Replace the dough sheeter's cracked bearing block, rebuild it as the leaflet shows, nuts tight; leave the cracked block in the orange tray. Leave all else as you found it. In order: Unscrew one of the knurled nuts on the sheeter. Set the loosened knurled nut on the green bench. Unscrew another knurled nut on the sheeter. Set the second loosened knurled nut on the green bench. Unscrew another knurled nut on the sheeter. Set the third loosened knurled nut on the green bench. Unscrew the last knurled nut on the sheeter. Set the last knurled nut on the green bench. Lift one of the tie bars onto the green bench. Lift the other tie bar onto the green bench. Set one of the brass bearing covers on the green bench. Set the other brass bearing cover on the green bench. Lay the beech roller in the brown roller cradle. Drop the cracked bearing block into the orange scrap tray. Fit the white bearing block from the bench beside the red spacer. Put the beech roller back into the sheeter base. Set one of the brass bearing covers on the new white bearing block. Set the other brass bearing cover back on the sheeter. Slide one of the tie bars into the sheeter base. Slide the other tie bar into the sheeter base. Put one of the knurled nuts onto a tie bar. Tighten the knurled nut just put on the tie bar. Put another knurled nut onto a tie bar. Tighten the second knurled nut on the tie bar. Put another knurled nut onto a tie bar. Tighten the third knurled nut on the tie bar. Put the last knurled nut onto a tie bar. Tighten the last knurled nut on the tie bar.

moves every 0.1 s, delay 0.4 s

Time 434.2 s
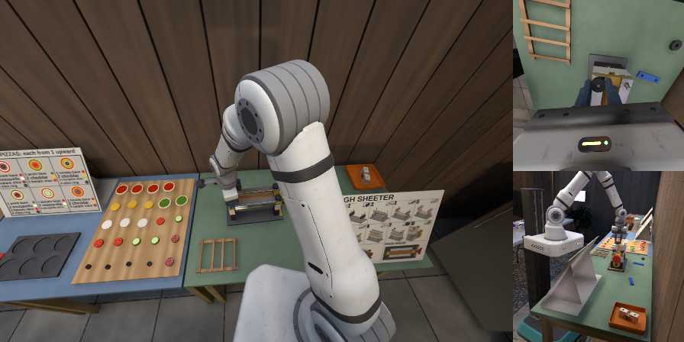C550 R473671348500600500491500600026e506538303

R500499500500461500500
R500499500500444500500
R500500500500437500500
R500500500500436501500
R500500500500436501500
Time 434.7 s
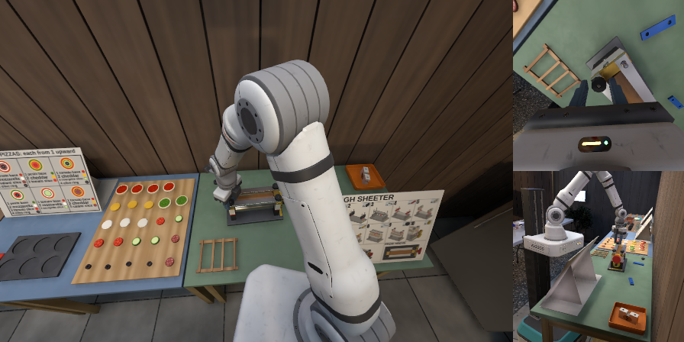C550 R473671348500600500536500593036e505538303

R500500500500435500500
R500500500500435500500
R500500500500435500500
R500500500500436500500
R500500500500436500500
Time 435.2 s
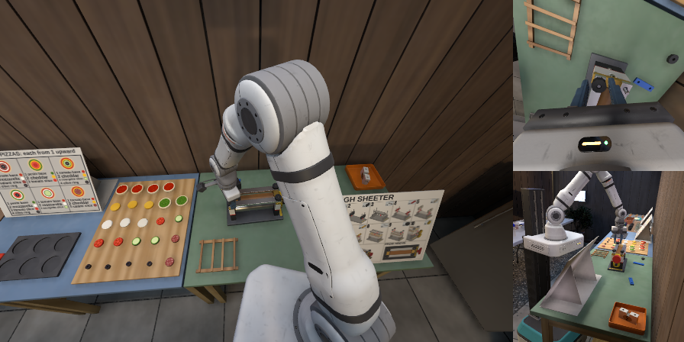C550 R473671348500600500444500583036e506538303

R500499500500436500500
R500499500500436500500
R500500500500435500500
R500500499500435500500
R500500500500435500500
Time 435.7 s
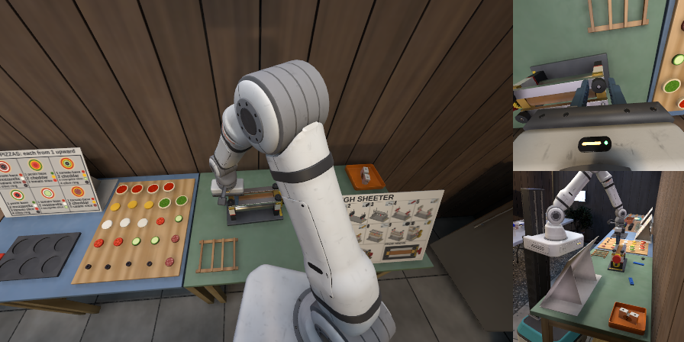C550 R473671348500600500401500485036e505538303

R500500500500436500500
R500500500500436500500
R500500500500436500500
R500500500500435501500
R500500500500435501500
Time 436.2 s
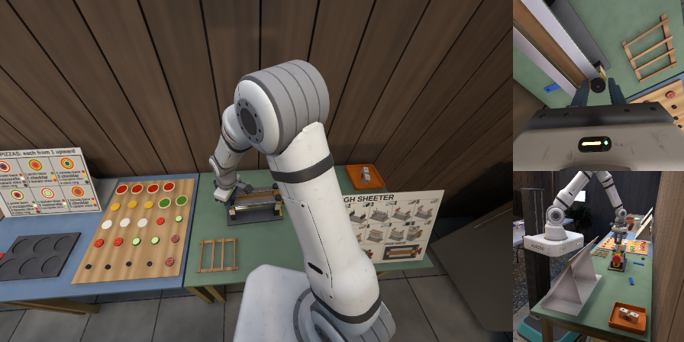C550 R473671348500600500481500402036e505538303

R500500500500436500500
R500499500500436500500
R500499500500436500500
R500500500500440500500
R500500500500460500500
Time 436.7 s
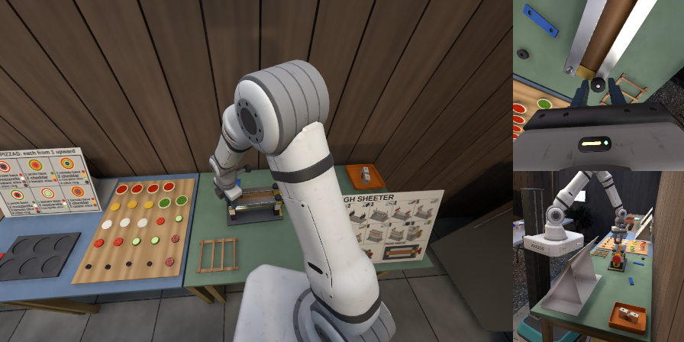C550 R473671348499600500580500440036e505538303

R500500500500483500500
hold
hold
hold
R500500500500512500464
